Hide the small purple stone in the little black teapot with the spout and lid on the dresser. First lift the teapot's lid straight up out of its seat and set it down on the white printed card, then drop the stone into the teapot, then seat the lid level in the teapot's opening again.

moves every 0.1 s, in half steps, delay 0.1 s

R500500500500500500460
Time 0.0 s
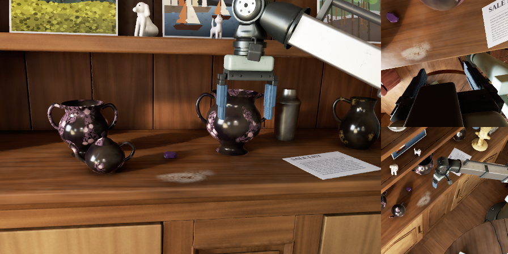C514 R528540424500600500599500513094e548492413

R486500501502496500460
R464502504504490502460
R436506506506484504500
R413506509508480504460
R397508510512474505460
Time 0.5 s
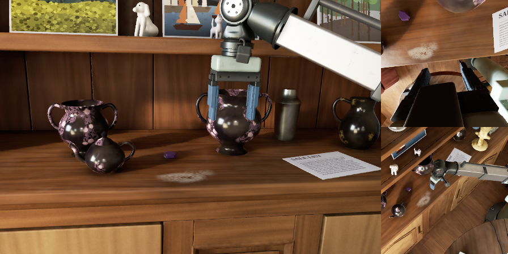C514 R518540425498600503598501522072e542492412

R393508510512472507500
R389508510512472507500
R391508512512472507500
R389510512512472507500
R389508510512472507500
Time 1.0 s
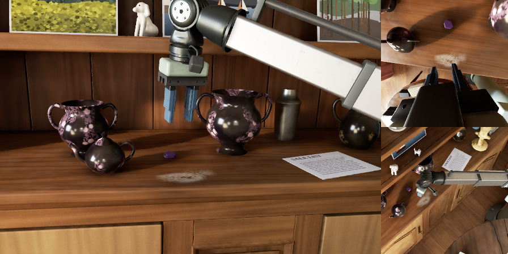C514 R489543428491599512589502546036e518494411

R389508510512472507500
R387508510512472507500
R395506510512474507500
R411506509510478507500
R432506504508482504500
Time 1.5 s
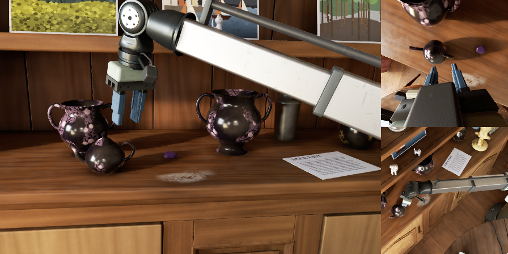C514 R460544430481596519574501567036e494496410

R452504503506488504500
R470500502504492502500
R484500501
R490500499500498502500
hold
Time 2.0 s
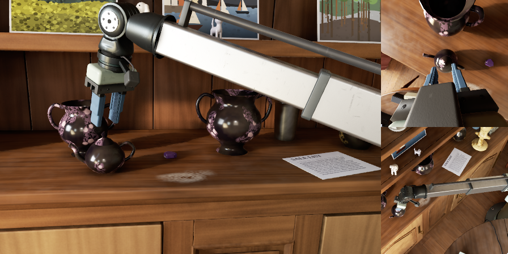C514 R450545431478595521568500573036e485498410

hold
hold
hold
R500512506
R499526512
R499532510
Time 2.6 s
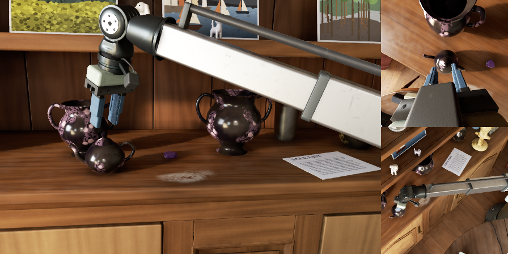C514 R449547432477595521568500574036e485499411

R500528504
R500526502
R500522502
R500514500
hold
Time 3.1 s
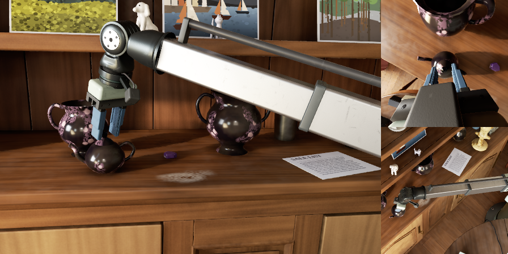C514 R449554433477595521568500574036e485505412

hold
R500498500500500500472
hold
hold
hold
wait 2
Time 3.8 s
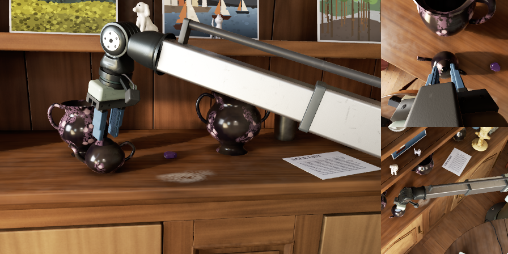C514 R449554433477595521568500574026e485506412

hold
hold
hold
R500500500500500500494
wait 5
R500482500
R502462500
R502450500
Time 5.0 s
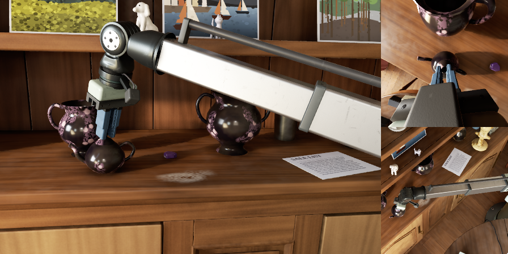C514 R449553433477595521568500574014e485505412

R508450500
R534458502
R566470506
R594490509500502500500
R606504510
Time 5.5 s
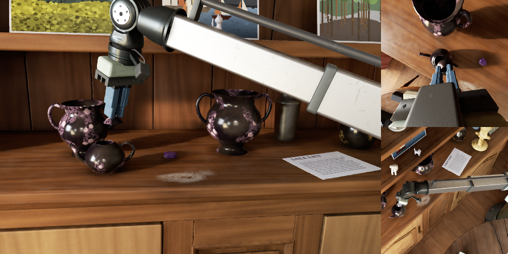C514 R457541433477595521568500574014e492494413

R608510510
R608512510500502500500
R610514512
R608516510500502498500
R612516510500502498500
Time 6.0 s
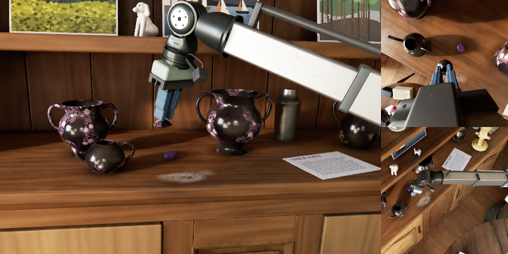C514 R485543436477595521569501572014e520497414

R608514512
R611512512500504500500
R610514512
R608514510
R608514510500502498500
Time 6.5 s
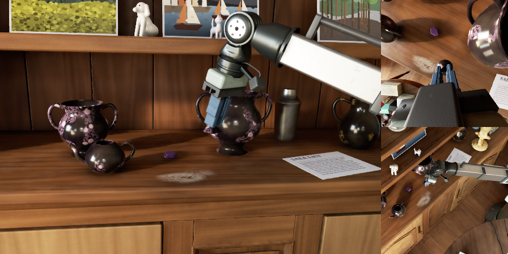C514 R515547439478595522571501571014e548502415

R610514508
R610514508500502500500
R612514510500502500500
R610514510
R608514510500502498500
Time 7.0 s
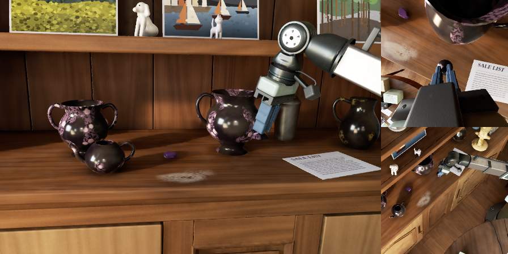C514 R544551442478595522572501570014e576506416

R608514510500504500500
R608516512
R606520512
R592528511500502498500
R574532508
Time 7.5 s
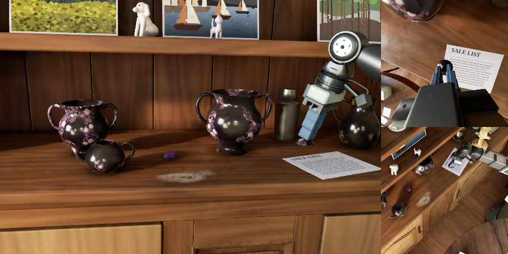C514 R573555445478595522573501569014e602511417

R548532505
R526528503
R510522501
R502512500
R500504500
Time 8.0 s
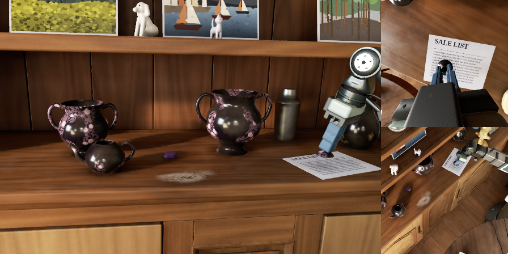C514 R585563447479595522573500568014e613518417

hold
hold
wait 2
R500510500
R500520498
R500524498
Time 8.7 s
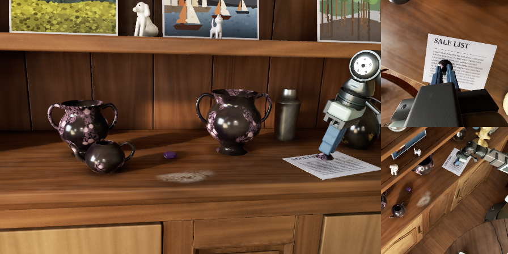C514 R585565447479595522573500568014e613519417

R500522500
R500518500
R500514500500502500516
R500510500
R500508500500500500500
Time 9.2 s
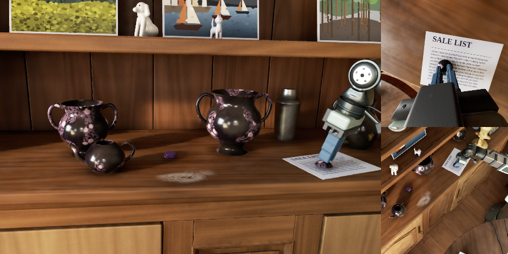C514 R585570446479595523574500567014e613523416

hold
hold
hold
hold
hold
R500480500
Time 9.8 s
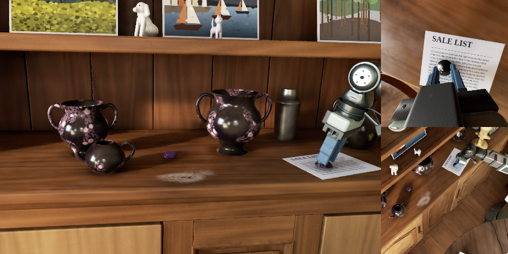C514 R585571446479595523574500568030e613524416

R494462500500500500519
R468460500502502502500
R438466501504504502500
R410480499504504502500
R398492498504504502500
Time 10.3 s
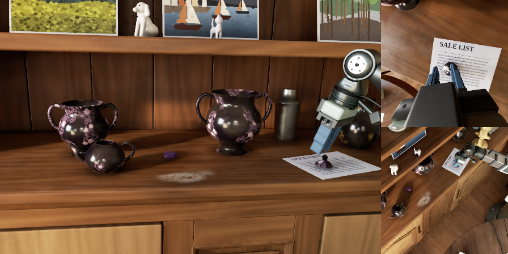C514 R578563446478595524575500567030e607518416

R392498498504504504500
R394500500506504504500
R392500498506504504500
R392500496504504504500
R388500498504504504500
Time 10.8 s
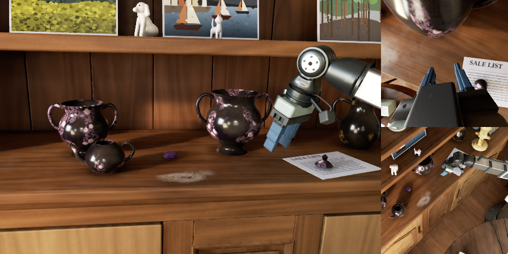C514 R550562446477593529577499563049e582517415

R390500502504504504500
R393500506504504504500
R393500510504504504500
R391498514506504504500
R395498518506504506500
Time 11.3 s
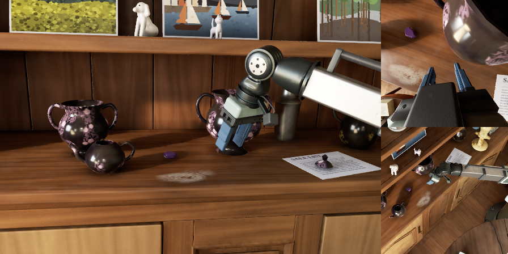C514 R520562447475591534580499560049e554517415

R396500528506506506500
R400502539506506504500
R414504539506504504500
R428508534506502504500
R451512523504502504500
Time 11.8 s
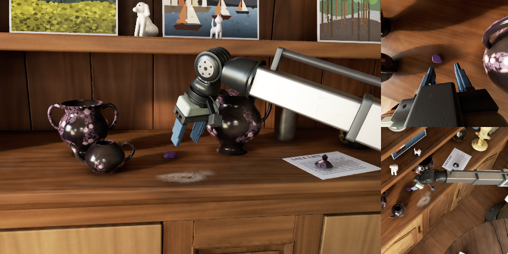C514 R493562455473588539583500556049e530518420

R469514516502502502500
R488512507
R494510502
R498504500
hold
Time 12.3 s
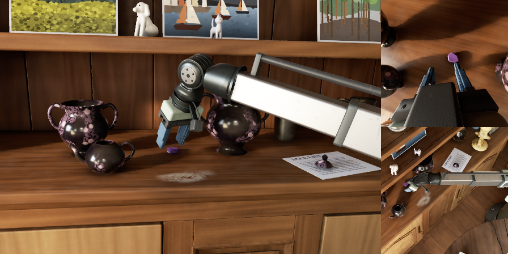C514 R485565458472587541583500555049e522521423

hold
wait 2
R502500508502506500504
R503500518504512502500
R505500526508520504500
R506498534510526505500
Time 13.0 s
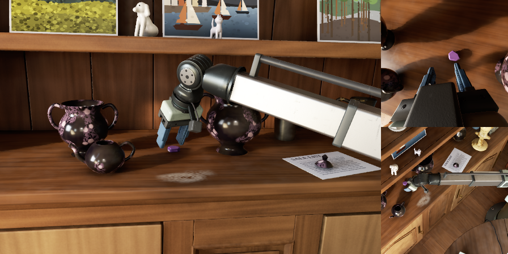C514 R485566460474586544586500552049e522522423

R504498540510528503497
R506498544510528503500
R504500536510524505500
R505502526508520504500
R503502514506514502500
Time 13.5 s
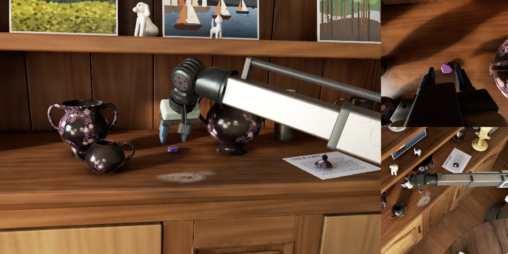C514 R487565470483581556595500530050e518524426

R502502506504510500500
R502502502
R500504504500502500500
hold
hold
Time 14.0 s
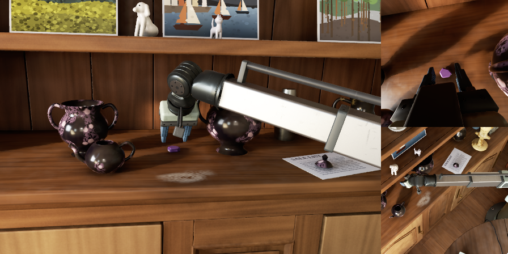C514 R487566473487579560598500522050e517526426

hold
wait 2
R502512498
R502526496
R500530496
R500524498
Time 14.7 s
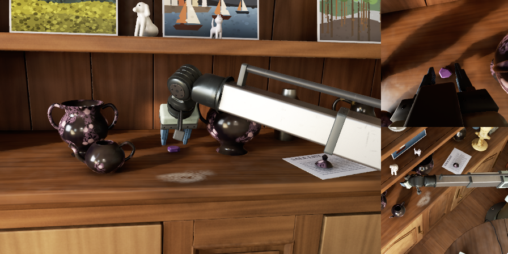C514 R488569472487579560598500522050e517528426

R500514500
hold
hold
R500498500500500500473
hold
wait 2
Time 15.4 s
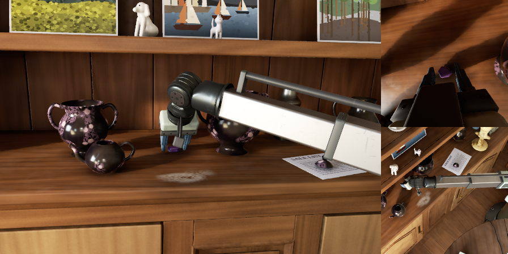C514 R487572472487579560598500522050e517531426

hold
hold
hold
hold
hold
hold
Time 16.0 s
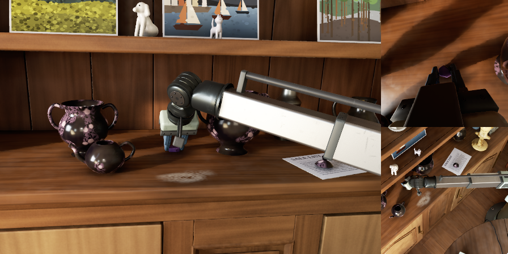C514 R487572472487579560598500522031e517531426

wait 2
R499484490
R493466476
R486448463
R478442457502500500500
R469438450508494502500
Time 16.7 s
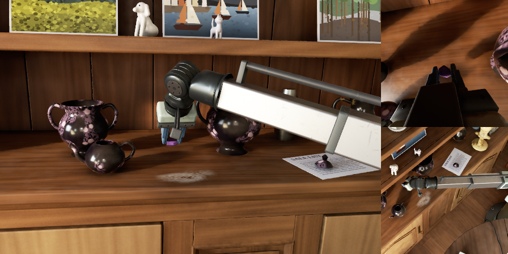C514 R485564466487579560598500522031e515525422

R457446448514488505500
R443452447520484509500
R433458446523482511500
R427464446525480511500
R425472444526478509500
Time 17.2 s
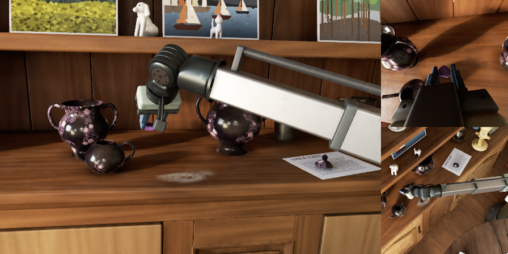C514 R471550452474567569594502534031e510518405

R419480439526478509500
R425486444524480509500
R435494450522482509500
R452502459518486509500
R469508472512490507500
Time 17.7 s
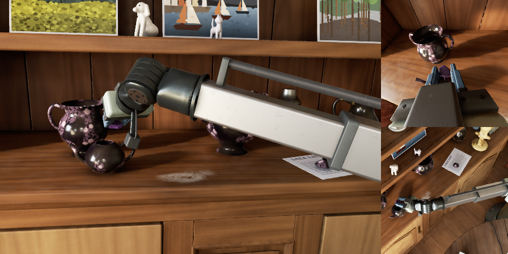C514 R452546437456549575586500551031e502523388

R483508483506494504500
R492508494
R496508498
R498506500
hold
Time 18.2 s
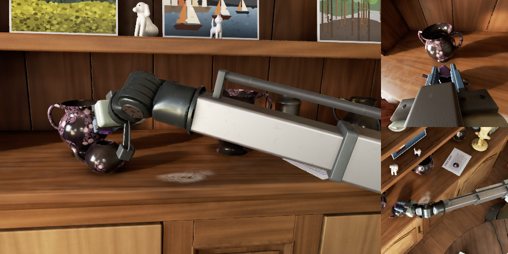C514 R449548434452544576584501554031e500528384

hold
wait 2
R500512500
R500522498
R500526498502500500500
R500522500502500500515
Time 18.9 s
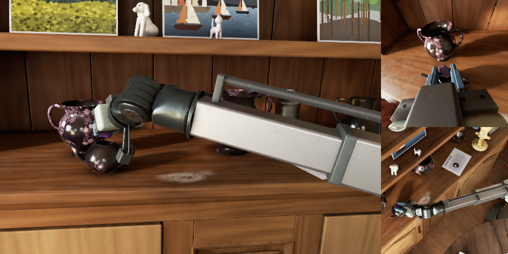C514 R448551434452544576584501553031e500530384

R500512500500500500509
hold
hold
hold
hold
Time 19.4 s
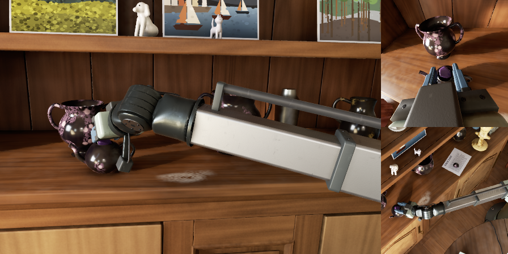C514 R449554434452544576584500553040e500533384

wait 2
R504480500500500500496
R514464501498498498500
R548468505492498494500
R582484509489498489506
R604496512487496489500
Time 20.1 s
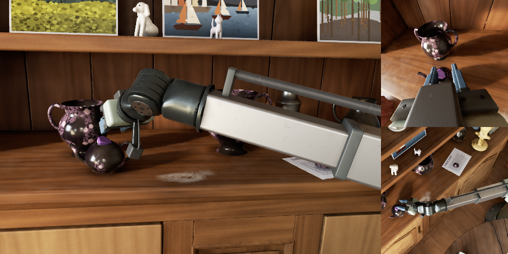C514 R456548435453548574584500554036e504527385

R608508512487496489500
R612512510485496489500
R614512508485496489500
R614514510485496489500
R616516510485496487500
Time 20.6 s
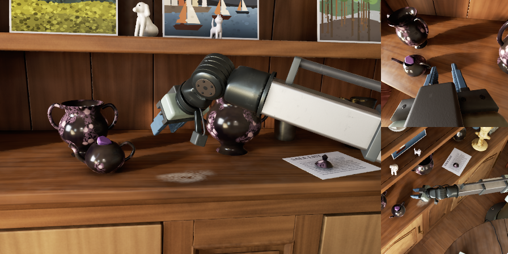C514 R485550438455562564582499558036e531521391

R614512510485496487500
R611512512485498489500
R615512512485498487500
R614510510485496487500
R614510510485496487500
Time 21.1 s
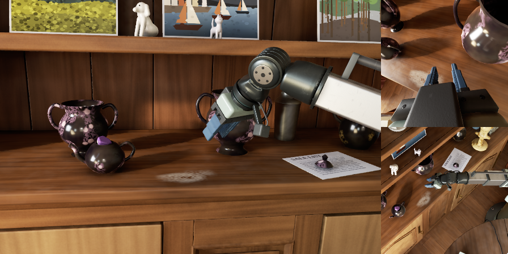C514 R516554441461575553579498561036e557519398

R616512510485496487500
R614512510485496487500
R612512510485498489500
R614512510485498489500
R614510508485496487500
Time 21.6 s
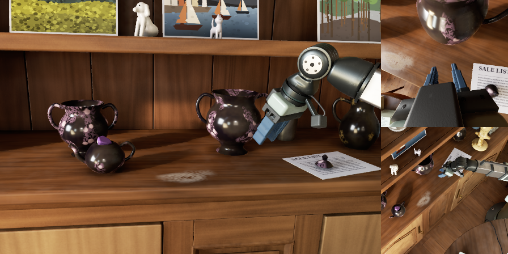C514 R547557443468586540577499564036e582516406

R612510508485496487500
R608512508485496487500
R604512510485496489500
R590508509487498489500
R564506506492498492500
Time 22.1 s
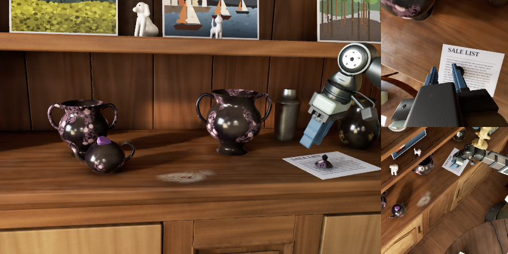C514 R576560446475593526574501567036e605516414

R544504504494500494500
R526504503
R514502503498500498500
R506502500
hold
